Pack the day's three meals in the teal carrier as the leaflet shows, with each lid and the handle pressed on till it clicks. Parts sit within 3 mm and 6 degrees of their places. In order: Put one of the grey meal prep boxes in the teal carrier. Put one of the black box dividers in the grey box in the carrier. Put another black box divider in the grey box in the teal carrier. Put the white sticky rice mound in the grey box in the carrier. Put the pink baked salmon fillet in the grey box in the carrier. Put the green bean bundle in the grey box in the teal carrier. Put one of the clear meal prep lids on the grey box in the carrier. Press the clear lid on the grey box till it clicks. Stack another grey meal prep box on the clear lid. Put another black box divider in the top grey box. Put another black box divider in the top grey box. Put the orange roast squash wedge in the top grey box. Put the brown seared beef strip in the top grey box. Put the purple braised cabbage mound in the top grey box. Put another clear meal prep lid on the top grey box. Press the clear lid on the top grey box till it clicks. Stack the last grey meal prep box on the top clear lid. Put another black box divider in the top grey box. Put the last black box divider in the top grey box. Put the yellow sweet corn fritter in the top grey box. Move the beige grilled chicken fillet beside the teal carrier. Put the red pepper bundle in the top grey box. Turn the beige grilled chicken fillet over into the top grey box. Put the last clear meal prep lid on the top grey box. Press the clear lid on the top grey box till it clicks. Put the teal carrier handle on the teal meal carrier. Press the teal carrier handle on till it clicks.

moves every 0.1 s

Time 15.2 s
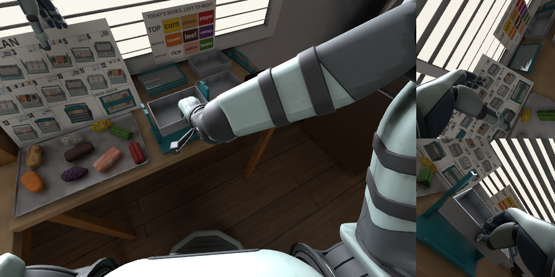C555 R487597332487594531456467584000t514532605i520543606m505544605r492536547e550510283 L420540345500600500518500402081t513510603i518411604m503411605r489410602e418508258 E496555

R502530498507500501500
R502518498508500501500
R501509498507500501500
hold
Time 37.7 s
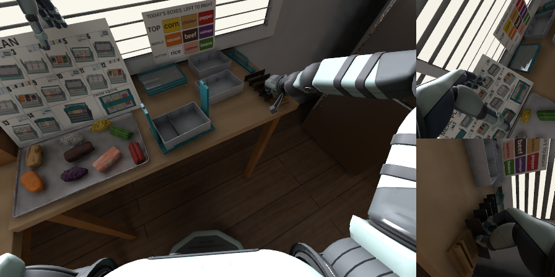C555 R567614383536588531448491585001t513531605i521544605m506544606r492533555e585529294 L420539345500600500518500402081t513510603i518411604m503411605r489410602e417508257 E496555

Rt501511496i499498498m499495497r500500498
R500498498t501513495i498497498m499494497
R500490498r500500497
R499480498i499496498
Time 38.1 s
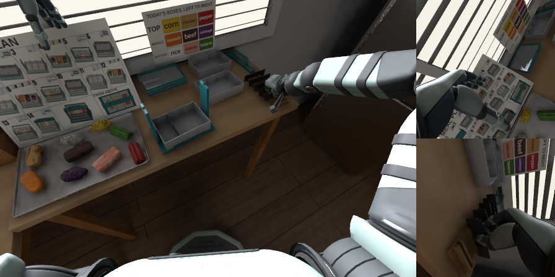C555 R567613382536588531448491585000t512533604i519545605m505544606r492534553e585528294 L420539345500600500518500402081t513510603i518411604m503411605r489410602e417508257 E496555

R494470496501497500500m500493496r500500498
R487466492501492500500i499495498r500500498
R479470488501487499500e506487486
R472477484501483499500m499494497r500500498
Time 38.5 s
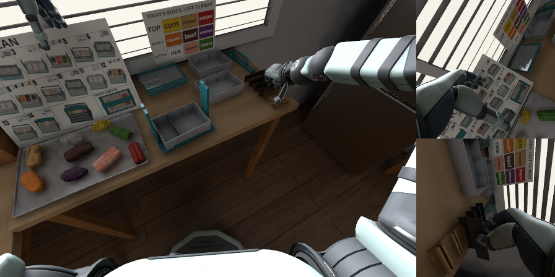C555 R561600380533587536439490579000t513533604i519545605m506543605r492534551e586522288 L420539345500600500518500402081t513510603i518411604m503411605r489410602e417508257 E496555

R469481483501481500500
R469482483501481500500m498494497r500500498
R468482483501481499500
R468481483501480499500
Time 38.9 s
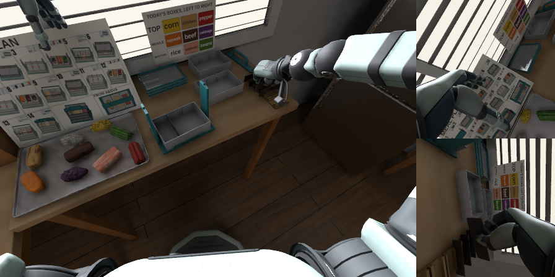C555 R547592373522586545420489558000t513533604i519545605m505543605r492534549e588518283 L420540345500600500518500402081t513510603i518411604m503411605r489410602e417508258 E496555

R469481483501480500500r500501499
R469482483500481500500
R469482484500481500500
R468481484501481500500
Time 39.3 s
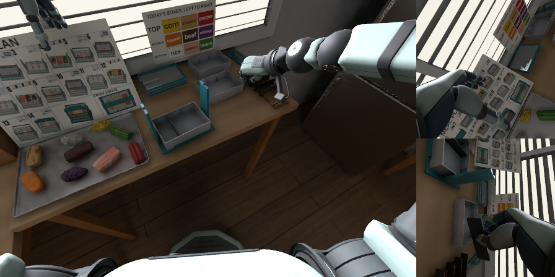C555 R533585366508586550406489533000t513533604i519545605m505543605r492534548e588515280 L420540345500600500518500402081t513510603i518411604m503411605r489410602e417508258 E496555

R469481484501481500500r500501499
R469482484501481500500
R469482484501480500500
R469482483501480500500
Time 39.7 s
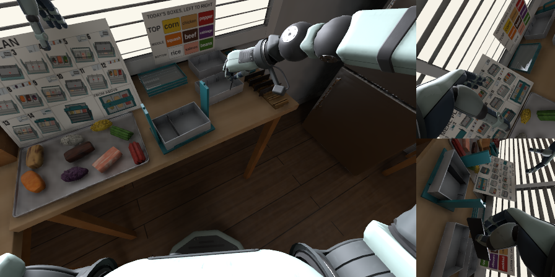C555 R519577360493585552401489504000t513533604i519545605m505543605r492535547e586514280 L420540345500600500518500402081t513510603i518411604m503411605r489410602e417508258 E496555

R469482484501481500500
R469482484501481500500e491502508
R468482484501481499500e489503509
R469484484501481499500t500510496r500501500e487503510
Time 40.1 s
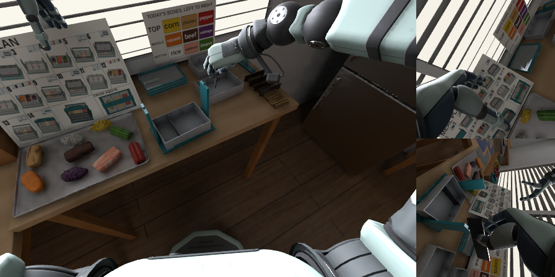C555 R505569353479584549404490476000t513533604i519545605m505543605r492535547e582513282 L420539345500600500518500402081t513510603i518411604m503411605r489410602e417508258 E496555

R470490485501481500500e485504512
R470497485501481500500e484506515
R473513486501483500500
R476527488501485500500
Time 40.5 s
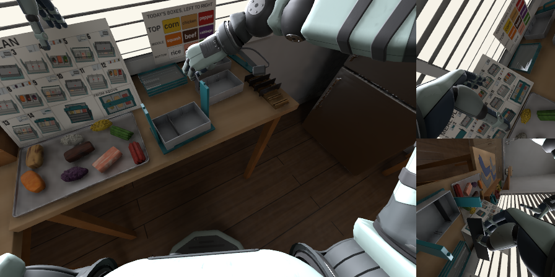C555 R492569346466584543414491450000t512533604i519545605m505543605r492536547e575516287 L420539345500600500518500402081t513510603i518411604m503411605r489410602e418508258 E496555

R483538492501489500500
R490544495500494501500
R497546497500498501500
R500545498500499500500
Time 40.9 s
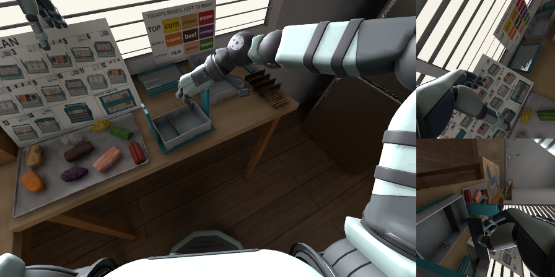C555 R487587344461583540420491441000t512533604i519545605m505543605r492536547e571522294 L420540345500600500518500402081t513510603i518411604m503411605r489410602e418508257 E496555

R501537499
R501529499
R501515499
hold
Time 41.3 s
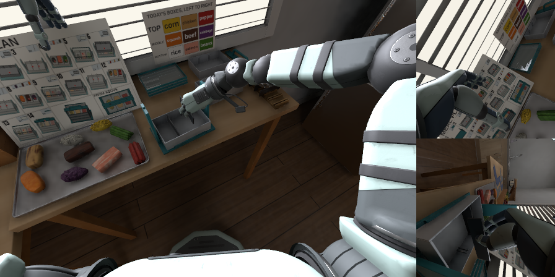C555 R487599344461583539420491441000t512533604i519545605m505543605r492536547e569526298 L420540345500600500518500402081t513510603i518411604m503411605r489410602e418508257 E496555

R501500499
hold
hold
R500499499t499510497i500496499
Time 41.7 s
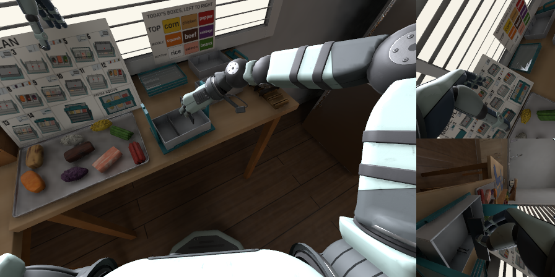C555 R487599344462583539420491441000t512533604i519545605m505543605r492536547e569527298 L420539345500600500518500402081t513510603i518411604m503411605r489410602e418508257 E496555

R501496498501498499500
R501491498503495498500
R502492498503494498500
R501501498502495498500
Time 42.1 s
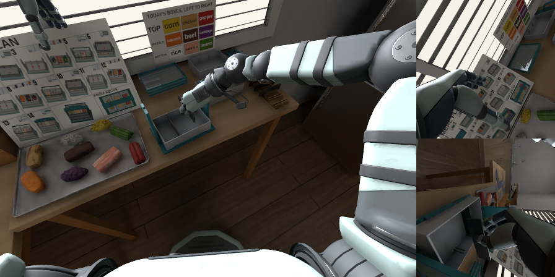C555 R487597343461583540424495435000t512533604i520545605m505543605r492536547e568525297 L420539345500600500518500402081t513510603i518411604m503411605r489410602e418508258 E496555

R501506499
R501504499
hold
hold
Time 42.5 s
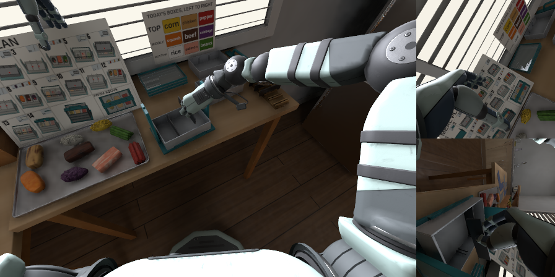C555 R487599343461583539425496435000t512533604i520545605m505543605r492536547e567526298 L420540345500600500518500402081t513510603i518411604m503411605r489410602e418508257 E496555

hold
hold
R500504499499501500500
R500509499498502499500
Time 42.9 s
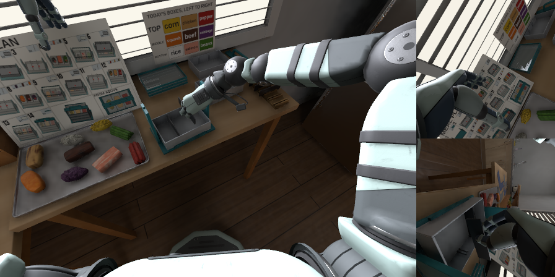C555 R487600343462584539424495435000t512533604i520545605m505543605r492536547e567526298 L420539345500600500518500402081t513510603i518411604m503411605r489410602e418508258 E496555

R501511499
R501509499
R502505497
R502502496
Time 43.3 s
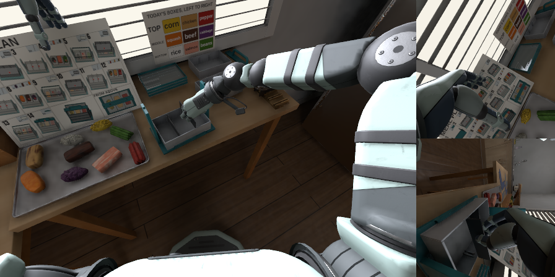C555 R488604343463584538423495436000t512533604i520545605m505543605r492536547e567527299 L420540345500600500518500402081t513510603i518411604m503411605r489410602e418508257 E496555

R502500498496501498500
R500501500493501495500
R499504501495500496500
R499506501
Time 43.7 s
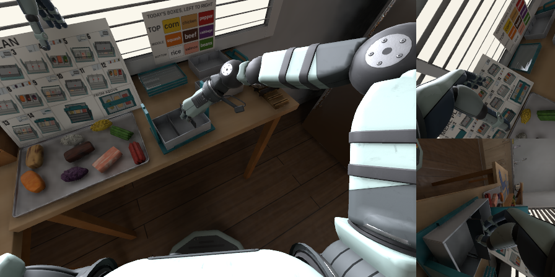C555 R488605343467589533423495437000t512533604i520545605m505543605r492536547e565528300 L420540345500600500518500402081t513510603i518411604m503411605r489410602e418508257 E496555

hold
R501500499500500500500
hold
Rt500511496
R501501499
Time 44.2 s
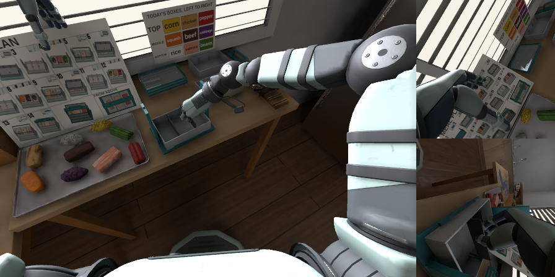C555 R487606343467589533423495437000t512533604i520545605m505543605r492536547e564529300 L420539345500600500518500402081t513510603i518411604m503411605r489410602e418508257 E496555

R501506499
R501512499
R501515499
R501514499
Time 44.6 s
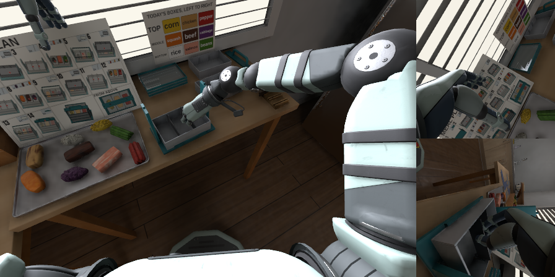C555 R487610343467589533423495437000t512533604i520545605m505543605r492536547e563531302 L420539345500600500518500402081t513510603i518411604m503411605r489410602e418508258 E496555

R501508499501500499500
hold
R500500499500500500500
hold
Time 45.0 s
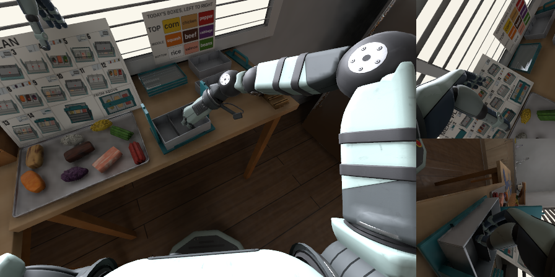C555 R487613343468589533423496437000t512533604i520545605m505543605r492536547e563532302 L420539345500600500518500402081t513510603i518411604m503411605r489410602e418508258 E496555

hold
hold
Rt501511496i498495498m500495498 Li499500500m500506500r500501500
Li498500500m500528495r500517501
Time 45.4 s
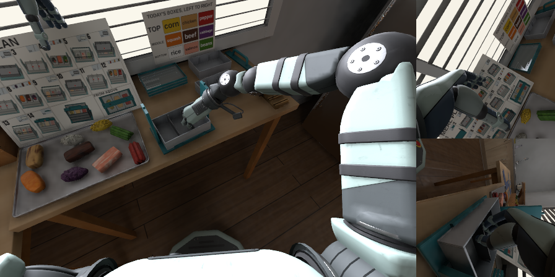C555 R487613343468589533423495437000t512533604i520545605m505543605r492536547e563532302 L420539345500600500518500402081t513510603i518411604m503412605r489410602e418508258 E496555

Li496500500m501547477r501544490
Li496500500m502544463r502553464
Lm503525466r502538456
hold
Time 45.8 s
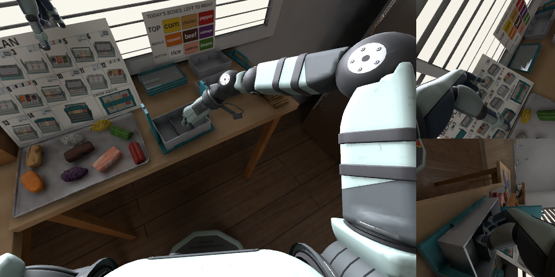C555 R487613343468589533423495437000t512533604i519545605m505544606r492536547e563532302 L420539345500600500518500402061t513510603i513412604m505462572r491465572e418508258 E496555

Lm500502493
Lm500500495r500500495
Rt500508497i500496498m500495498 L500500498500501500500t500499501i500502501r500499496
Rt500503499i500499499m500498499 L497506497500505501500t500497501i500503501
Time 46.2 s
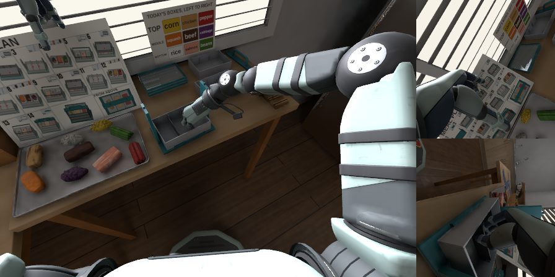C555 R487613343468589533423495437000t512533604i519545605m505544606r492536547e563532302 L420540345500600500517500402060t513510603i513413604m505463563r492467557e417508257 E496555

Rt500499500i500501500m500501500 L494514495501509501500t500488503i500512503m500500498r500500498
L490521493501514501500t500498501i500501500m499500500
Rt500499500i500501500m500501500 L487526492502517501500i500498499
Rt500499500i500501500m500501500 L486528492502518502500m500500501
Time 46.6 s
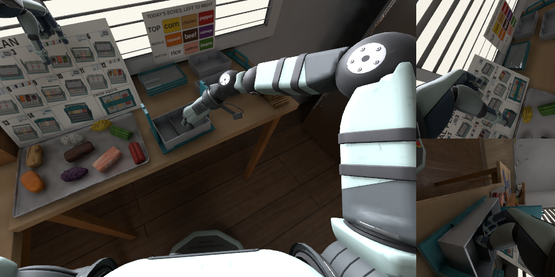C555 R487613343468589533423495437002t512531604i520546605m505545606r492536547e563532302 L416548343498600502499502400053t513505605i513417606m505463562r492467555e407514253 E496555

R501497499t500497500i500503500m500503500 L486528492501519502500r500499501
R501490499t500495500i500505501m500507500r500499502 L487527492501519502500
R502482499500501500500t501496500r500499504e506494496 L487527491501519502500
R506479497499504500500t501498500i500503500r500499504 L487527491502519502500
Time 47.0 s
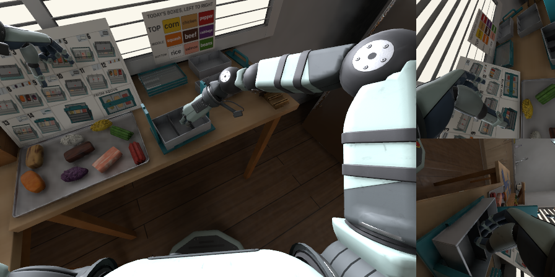C555 R488609343468589533422495437011t512527604i520550606m505551606r492535549e564530301 L409561340496600504471503404056t513507604i513415605m505463562r492466556e396522248 E496555

R512479496499508500500r500499505 L488527491502518501500
R519483495498513500500r500499504 L488527491501518501500
R524486495496517500500r500499504 L487528491501519502500
R526487494495518499500 L487528492501519502500
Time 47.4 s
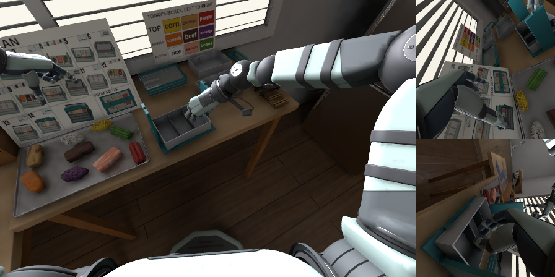C555 R495602342474590535413494452013t513527604i520551605m505552606r492534554e572524296 L404573337495600508446504416056t513507604i513415605m505463562r492466556e390530246 E496555

R526487494496519499500 L487528492502518502500
R526487494496519499500 L486527492502518502500
R526486494496519499500 L486527491501519502500
R526487495496519499500 L487527492501519502500
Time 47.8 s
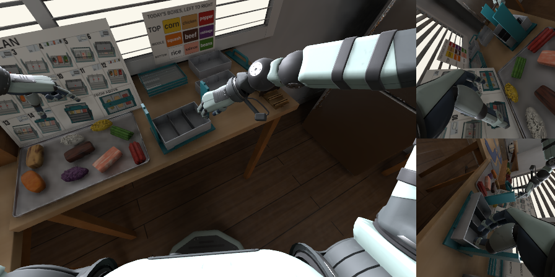C555 R506596340486593535403493479013t513527604i520552605m505552606r492534555e580517287 L397585334495599511424503435056t513507604i513415605m505463562r492466556e387535246 E496555

R526487495496519500500 L487528492502518502500
R526487496496518500500 L487528492502518502500
R526487496496519500500 L486527491501519502500
R525487497496519500500 L486527492501519503500
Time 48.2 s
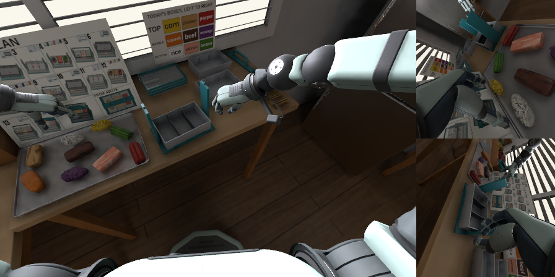C555 R517591339496595532401493507013t513527604i520552605m505552606r492534556e587513277 L391597331495599515409502458056t513507604i513415605m505463562r492466556e387537250 E496555

R525487499496519500500 L488526492501517502500
R525487500496519500500 L492524494501512501500
R525487501496519501500 L496520496501507501500
R524487502496518501500e508498486 L499511498
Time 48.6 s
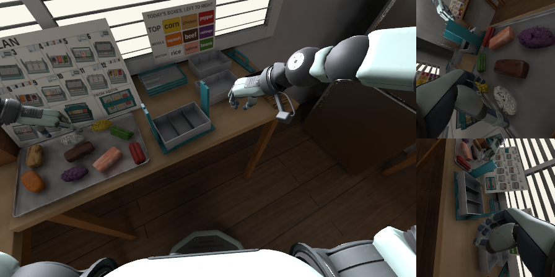C555 R528586339504597526407494535013t513527604i520552605m505552606r492534555e591510269 L387608329496599517403500476056t513507604i513415605m505463562r492466556e388540255 E496555

R524487503497518501500 L500503499
R525487504497519502500 L501499499
R525487505497519502500
R524487506497519502500
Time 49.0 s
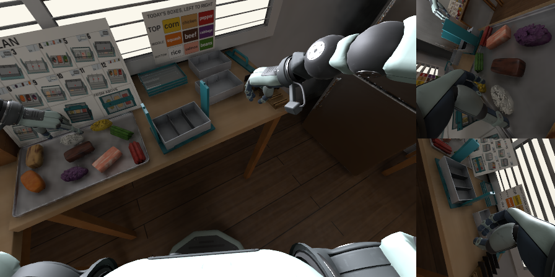C555 R538580341507598519420494560013t513527604i520552605m505552606r492534556e593508263 L387609329496598517403500476056t513507604i513415605m505463562r492466556e387540255 E496555

R523487507497519502500
R523487509497519503500
R524487510497519503500
R523487510497519503500
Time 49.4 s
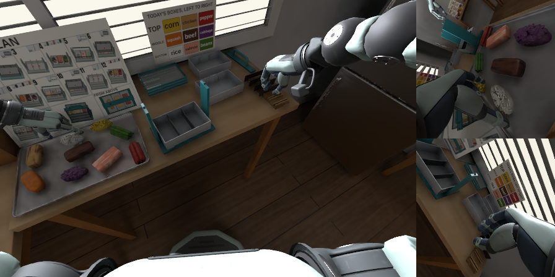C555 R548575345508599512441495580013t513527604i520552605m505552606r492534556e593507260 L387609329496598517403500476056t513507604i513415605m505463562r492466556e388540255 E496555

R523487510497518503500
R523487511498518503500
R523487512498519504500
R522488511498519504500
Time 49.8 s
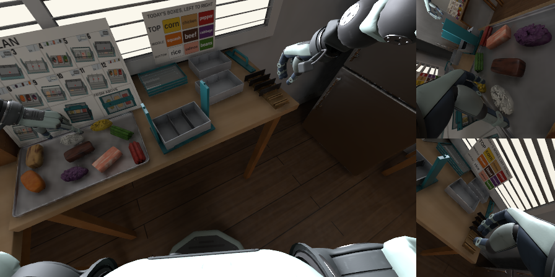C555 R557569350505600506465496594013t513527604i520552605m505552606r492534556e591506260 L387609329496598517403500476056t513507604i513415605m505463562r492466556e388540255 E496555

R523488511498519503500
R523487511498518503500
R522488511498518503500
R518490508498514503500
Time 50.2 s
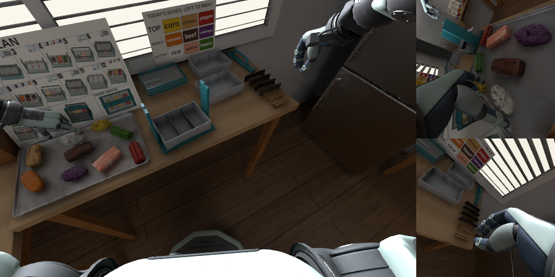C555 R566564356502600501492499600013t513527604i520552605m505552606r492534556e587505262 L387609329496598517403500476056t513507604i513415605m505463562r492466556e388540255 E496555

R513493506498510502500
R507496502499506501500
hold
hold
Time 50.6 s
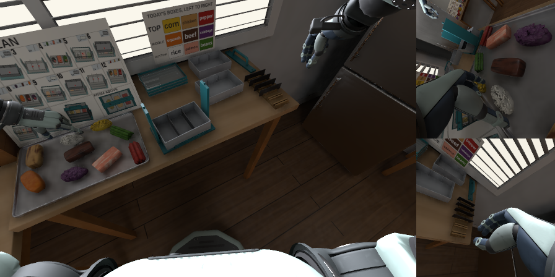C555 R569563357500600499502501600013t513527604i520552605m505552606r492534556e586504263 L387609329496598517403500476056t513507604i513415605m505463562r492466556e388540255 E496555

hold
hold
R502500500
hold
R502500499
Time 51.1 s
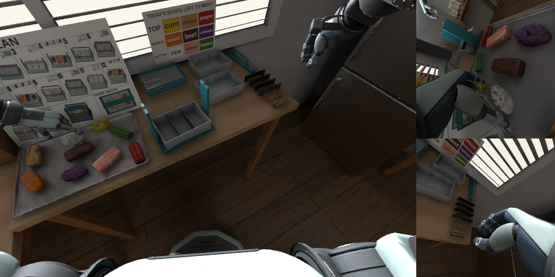C555 R569563357500600499502501600013t513527604i520552605m505552606r492534556e586504263 L387609329496598517403500476056t513507604i513415605m505463562r492466556e388540255 E496555

hold
hold
hold
R501500499 L502506500500502500500
L503512500500503500500
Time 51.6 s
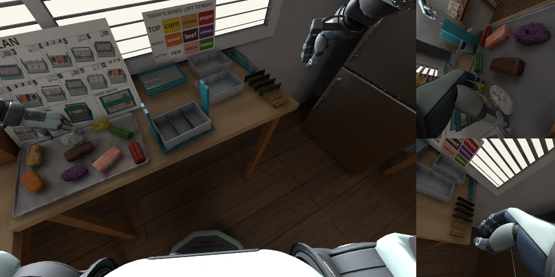C555 R569563357500600499502501600013t513527604i520552605m505552606r492534555e586504263 L387611329496599517402500478056t513507604i513415605m505463562r492466556e388541256 E496555

L503515500
L502514499t500497500i500504500
L501510498t500494500i500508500
Lt500494500
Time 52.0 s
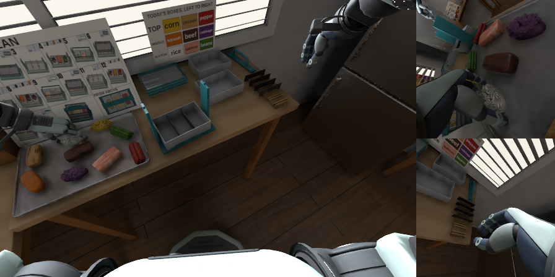C555 R569563357500600499502501600013t513527604i520552605m505552606r492534555e586504263 L387616329497599517402500479049t513503604i513421605m505463562r492466556e387543257 E496555

L501500499t500495500i500507500
Lt500498501i500504501
Lt500493501i500508501m500500499r500500499
Lt500488501i500513501m500500497r500500497
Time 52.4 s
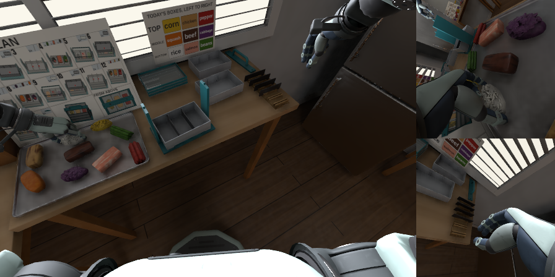C555 R569563357500600499502501600013t513527604i520552605m505552606r492534556e586504263 L387616329497598517402500479047t513502605i513423605m505463562r492466556e387543257 E496555

Lt500484501i500515500
Lm500500497
L500498499m500500497r500500498
L501489499r500500498
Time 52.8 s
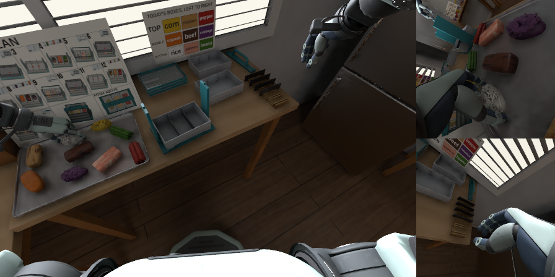C555 R569563357500600499502501600013t513527604i520552605m505552606r492534555e586504263 L387616329497599517402500479046t513501605i512423605m505463558r492466552e387543257 E496555

L503479499500499500500m500500497r500500498e501494498
L512476500500493500500e498494490
L521478500500487501500m500500498r500500498e494498482
L526481500500483501500m500500498e492502479
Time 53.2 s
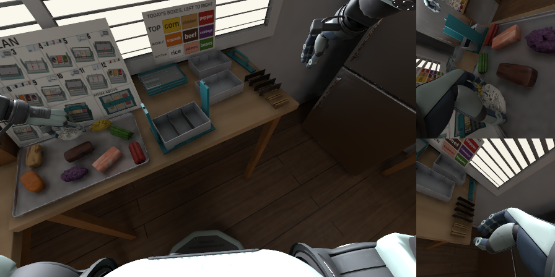C555 R569563357500600499502501600013t513527604i520552605m505552606r492534556e586504263 L393607329494598516406500466045t513501605i512423605m505463555r492466550e386541252 E496555

L528482501500481500500
L528483502500481500500m500499498r500499498
L528483502500481500500
L528483502501482500500
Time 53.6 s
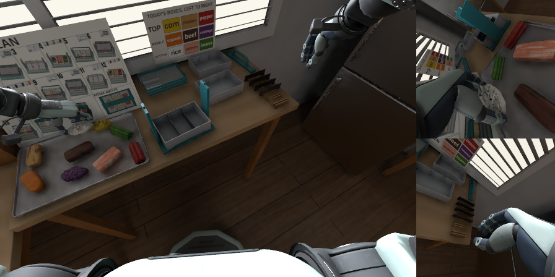C555 R569563357500600499502501600013t513527604i520552605m505552606r492534556e586504263 L404600331489599514419500441046t513501605i512423605m505462553r492465548e383542245 E496555

L528483501501482500500
L528483501500481500500t499486501r500499499
L528483501500481500500
L528483502500482500500
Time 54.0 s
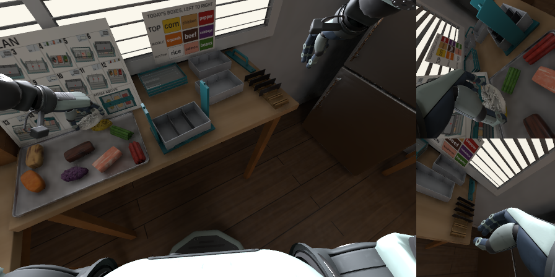C555 R569563358500600499502501600013t513527604i520552605m505552606r492534556e586504264 L416593332486598511439500421046t512501605i512424605m505462553r492464547e385539244 E496555

L527483502500482500500
L527483501500481500500
L528483501500481499500
L528483502500481500500
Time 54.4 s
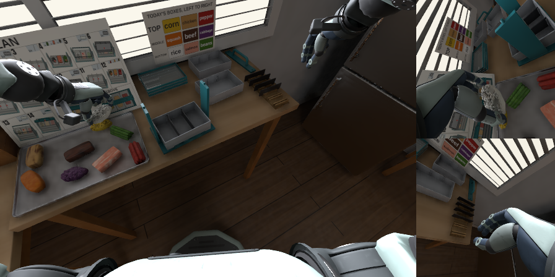C555 R569563358500600499502501600013t513527604i520552605m505552606r492534556e586504264 L427586333484599506463500407046t512501605i512424605m505462553r492464547e391529248 E496555

L527484502500481500500
L527484501500481500500
L527483501500481500500
L527483501500481500500
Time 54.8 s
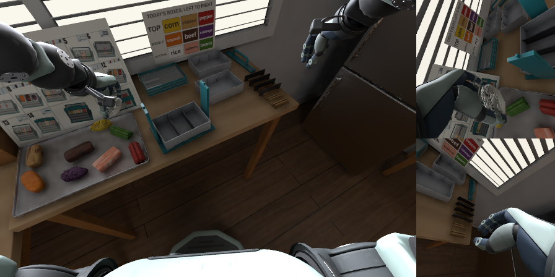C555 R569563357500600499502501600013t513527604i520552605m505552606r492534556e585504263 L439579334483598501490500401046t512501605i512424605m505462553r492464547e404517255 E496555

L527484502501481500500e538479517
L527484502501481500500e540482517
L526484501500481500500
L526483502500481500500t501485501
